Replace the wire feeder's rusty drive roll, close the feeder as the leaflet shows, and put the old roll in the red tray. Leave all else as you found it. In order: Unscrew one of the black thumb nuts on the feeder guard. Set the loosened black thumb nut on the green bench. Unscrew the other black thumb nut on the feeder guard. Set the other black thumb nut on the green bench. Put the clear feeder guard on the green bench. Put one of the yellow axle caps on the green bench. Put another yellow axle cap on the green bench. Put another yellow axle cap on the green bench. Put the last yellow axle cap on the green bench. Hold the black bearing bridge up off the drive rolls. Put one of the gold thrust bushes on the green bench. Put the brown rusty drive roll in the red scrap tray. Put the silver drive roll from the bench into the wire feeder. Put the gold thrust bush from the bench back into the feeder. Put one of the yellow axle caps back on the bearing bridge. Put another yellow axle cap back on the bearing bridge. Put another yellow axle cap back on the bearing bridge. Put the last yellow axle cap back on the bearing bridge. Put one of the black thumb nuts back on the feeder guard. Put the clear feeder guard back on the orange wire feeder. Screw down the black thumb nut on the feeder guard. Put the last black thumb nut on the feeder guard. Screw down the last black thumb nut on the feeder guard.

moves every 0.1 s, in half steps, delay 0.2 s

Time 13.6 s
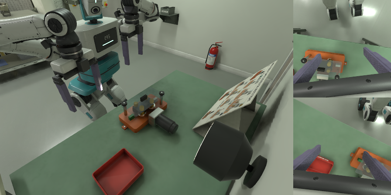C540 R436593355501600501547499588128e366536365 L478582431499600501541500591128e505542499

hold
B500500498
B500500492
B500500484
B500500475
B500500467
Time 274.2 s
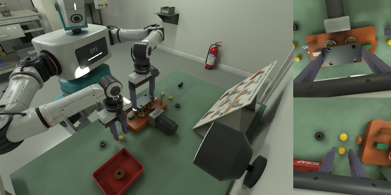C540 R463639348502600501570498571038e405575306 L494620389501600498434500425111e510562462

hold
L502500500
L504500499
hold
L502502500
L500504500
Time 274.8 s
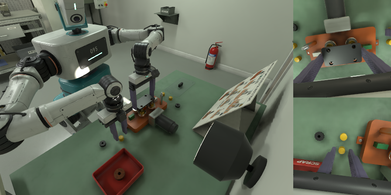C540 R463639348502600501570498571038e405575306 L495621389501600498434500425111e510563462

L500504500
L500502500
L502502500
L502502500
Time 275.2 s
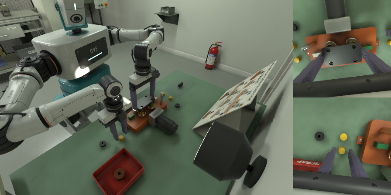C540 R463639348502600501570498571038e405575306 L495622389501600498434500425111e510563462

L500504500
L500506500
L502508500
L500496500
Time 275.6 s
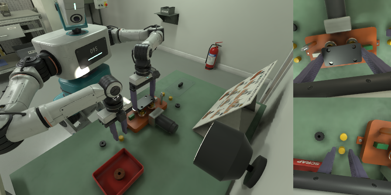C540 R463639348502600500570498571038e405575306 L495622390501600499434500425111e510563462

hold
hold
hold
hold
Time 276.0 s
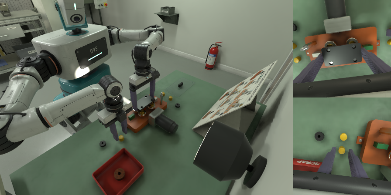C540 R463639348502600501570498571038e405575306 L495622390501600498434500425111e510563462

hold
L502500498
hold
L502502500
L502504500
L502504500
L500504500
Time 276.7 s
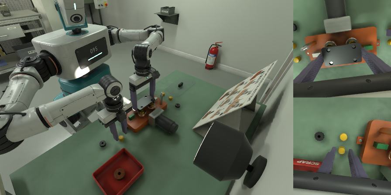C540 R463639348502600501570498571038e405575306 L495622390501600499434500425111e510563462

L500504500
L500506500
L500506500
L500506500
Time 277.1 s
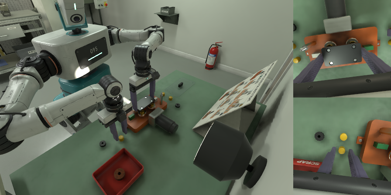C540 R463639348502600501570498571038e405575306 L495623390501600498434500425111e510564462

L500504500
L500504500
L500504500
L500506500
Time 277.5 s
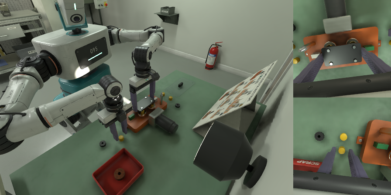C540 R463639348502600501570498571038e405575306 L495624390501600498434500425111e511565462

L500506500
L500504500
L500502500
L500502500
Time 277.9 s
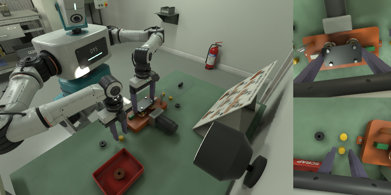C540 R463639348502600501570498571038e405575306 L495626390501600498434500425111e511565462

hold
L502502500
L502504500
hold
L500506500
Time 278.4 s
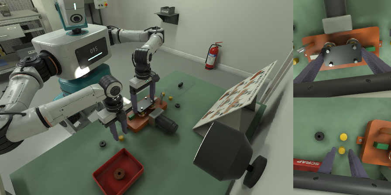C540 R463639348502600501570498571038e405574306 L495626390501600499434500425111e511565462

hold
L500500500500500500500
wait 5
L502500500500500500517
R500504500
R500508500
R500514500
R500520498 L500500500
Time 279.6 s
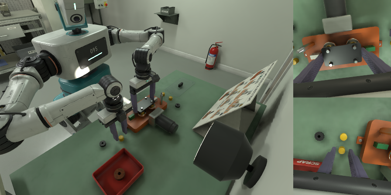C540 R463640348502600501570498571038e405575306 L495626390501600499434500425117e511565462

R500520498
R500516498
R502510500 L498494500
R502506500 L498486500
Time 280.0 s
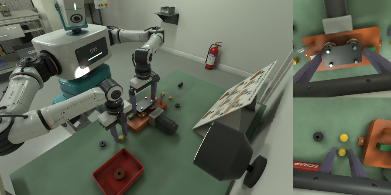C540 R463644347502600501570498571038e405577306 L495626390501600499434500425128e511565462

L500476500
L500468500
L500456500
L500446500
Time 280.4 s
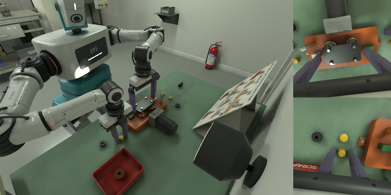C540 R463645347502600501570498571038e405577306 L495622390501600499434500425128e510563462

L498450500
L500458500
L500470500500500500500
L502480500
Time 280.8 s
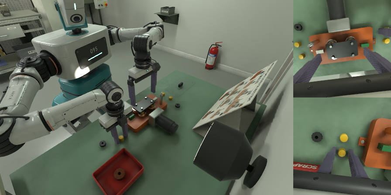C540 R463645347502600501570498571038e405577306 L495611390501600498434499425128e509557462

L500490500
hold
hold
hold
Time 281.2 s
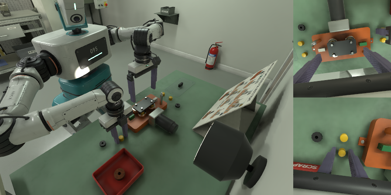C540 R463645347502600501570498571038e405577306 L495607390501600498434499425128e509556462

R500500500500500500462 L505500505500500500460
L511500512500500500460
L516502521500500500460
L520502527
L527502535500500500460
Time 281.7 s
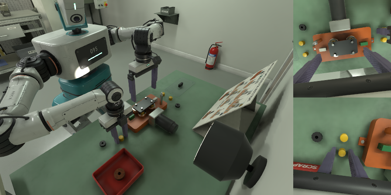C540 R463645347502600501570498571038e405577306 L497608391501600498434499425128e510556465

L533502544500500500460
L543502555500500500460
L549500562502500500473
L552500567
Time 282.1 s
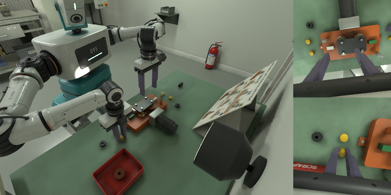C540 R463645347502600501570498571021e405577306 L503608400501600498434499425054e513558475

L554502569
L553506571
L550512570
L542534559
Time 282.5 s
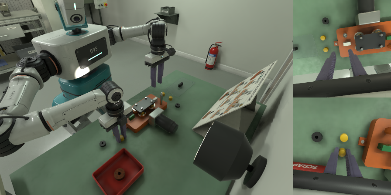C540 R463645347502600501570498571021e405577306 L515608415501600498434500425038e514560491

L533556544
L519566525
L507566507
L502560500
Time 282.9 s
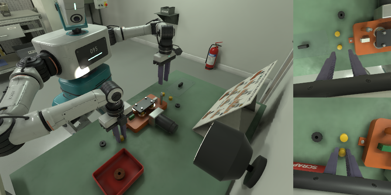C540 R463645347502600501570498571021e405577306 L523617427501600498434500425038e514566501

L502552500
L502538500
L500528498
L500518500
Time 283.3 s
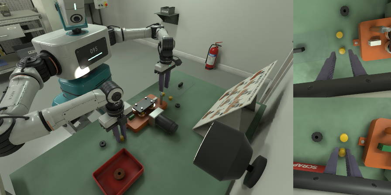C540 R463645347502600501570498571021e405577306 L524630427501600499434500425038e514571502

L500510500
L500504500
hold
hold
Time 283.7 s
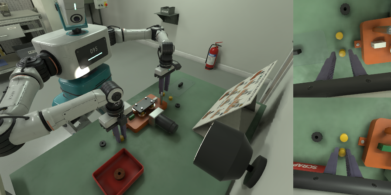C540 R463645347502600501570498571021e405577306 L524634427501600499434500425038e514573502

R500494500
R500484500
R498472500
R498462500
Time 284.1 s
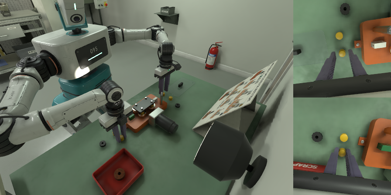C540 R463643347502600501570498571021e405576306 L524634427501600499434500425038e514573502

R500450502
R502438502
R502426502
R505420505
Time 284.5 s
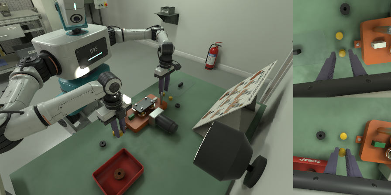C540 R463632348502600501570498571021e406572306 L524634427501600499434500425038e514573502

R519428525
R536440546e560466525
R549464564e572464535
R555486575e574460543
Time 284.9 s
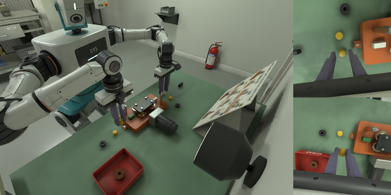C540 R467616353502600501570498571021e414565309 L524634427502600499434500425038e514573502

R558494576e570466547
R557496574
R552502567
R542512557
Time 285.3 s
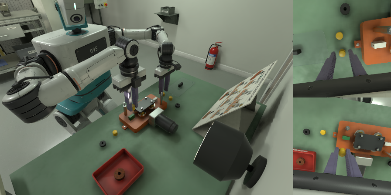C540 R480614370501600500570499571021e430558320 L524634427502600499434500425038e514573502

R527528535
R513540516
R503540506
R500532502
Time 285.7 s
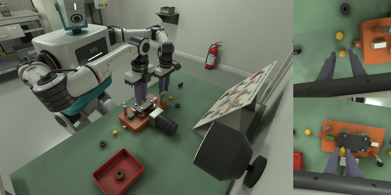C540 R486619378501600500570499571021e438560326 L524634427502600499434500425038e514573502

R500518498
R500508498
hold
hold
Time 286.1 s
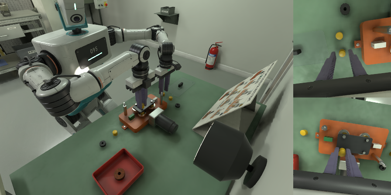C540 R486624378502600501570498571021e438563326 L524634427502600499434500425038e514573502

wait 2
R498502502
hold
R498502500
R498504500
hold
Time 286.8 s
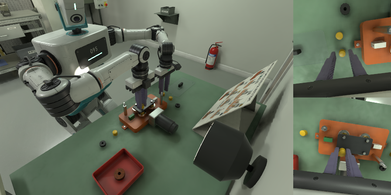C540 R486624379502600500570498571021e438563325 L524634427501600499434500425038e514573502

R500504500
hold
R500502498
R500502498
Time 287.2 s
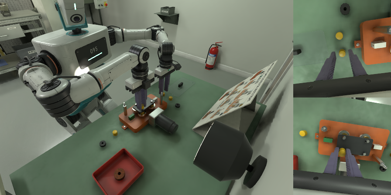C540 R486625379502600501570498571021e438563325 L524634427501600499434500425038e514573502

R500504500
hold
R500504500
R500504500
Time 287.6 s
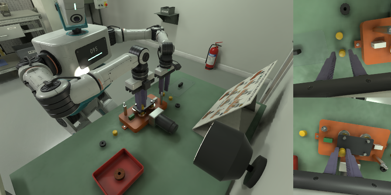C540 R486626379502600501570498571021e438563325 L524634427501600499434500425038e514573502

R500504500
R500504500
R500504500
R500504500
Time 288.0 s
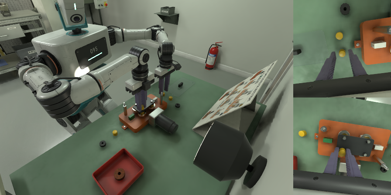C540 R486627379502600501570498571021e438564325 L524634427501600499434500425038e514573502

R500506500
R502506500
hold
R500506500
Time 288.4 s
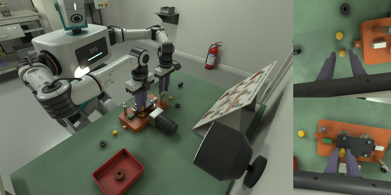C540 R486627379502600501570498571021e438564325 L524634427502600499434500425038e514573502

R500508500
R500510500
R500500500
hold
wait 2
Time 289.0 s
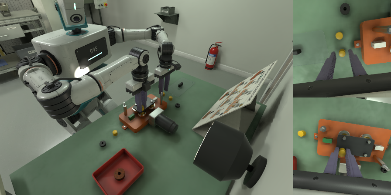C540 R486627379502600500570498571021e438564325 L524634427501600499434500425038e514573502

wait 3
R500502500
R500504500
R500506500
hold
R500508500
hold
R500510500
hold
R500512500
hold
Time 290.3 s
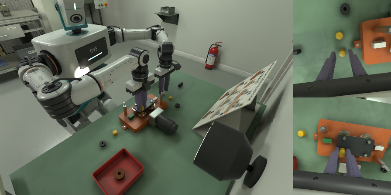C540 R486628379502600500570498571021e438564325 L524634427502600499434500425038e514573502

R500512498
R500514498
R502516498
hold
R502518500
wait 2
R500514500
R500510500
R500504500
